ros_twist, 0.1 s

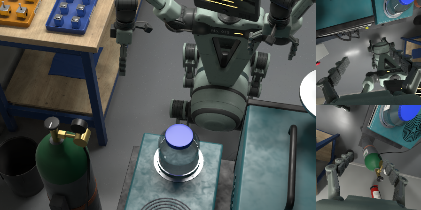R 504 -338 1151, 19 -7 -98, 96 20 18, 93. L 455 158 1234, 0 0 -100, 0 -100 0, 116. Camera 1672 39 2500, -59 -13 -79, -19 98 -2

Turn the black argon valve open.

right_twist: {linear: {x: 0.047, y: -0.042, z: -0.011}, angular: {x: 0.09, y: -0.14, z: -0.62}}
right_gripper: {position: 0.090}
left_twist: {linear: {x: 0.000, y: 0.000, z: 0.000}, angular: {x: 0.00, y: 0.00, z: 0.00}}
left_gripper: {position: 0.116}
